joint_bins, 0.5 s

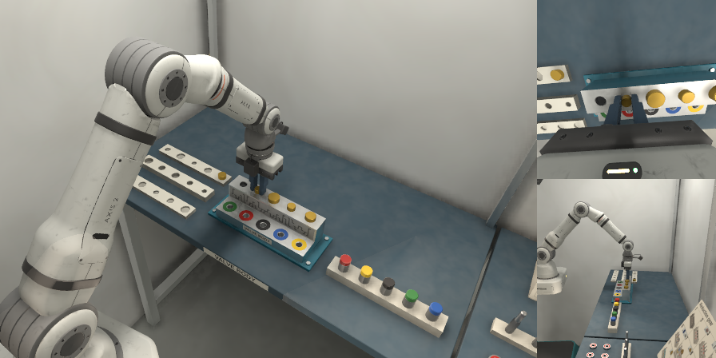R joints 9 36 96 0 47 0, 621 -87 96, 1 0 -100, -16 -99 0, 17. Torso joints 523. Base. Camera -104 -415 850, 68 28 -67, 42 -90 5

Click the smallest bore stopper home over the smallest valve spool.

128 127 128 128 129 128 75 129 128 128 128
